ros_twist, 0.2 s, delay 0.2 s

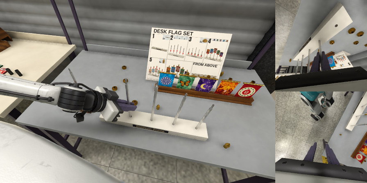R 300 -361 338, 0 1 -100, 87 50 0, 38. L 423 190 105, 61 -37 -70, 52 86 0, 9. Base. Head 25 48. Camera 141 33 558, 61 28 -74, 42 -91 0

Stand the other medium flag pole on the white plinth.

right_twist: {linear: {x: 0.000, y: 0.000, z: 0.000}, angular: {x: 0.00, y: 0.00, z: 0.00}}
right_gripper: {position: 0.038}
left_twist: {linear: {x: 0.014, y: -0.002, z: -0.001}, angular: {x: 0.00, y: 0.00, z: 0.00}}
left_gripper: {position: 0.000}
cmd_vel: {linear: {x: 0.000, y: 0.000}, angular: {z: 0.00}}
head: {pan: 0.00, tilt: 0.00}
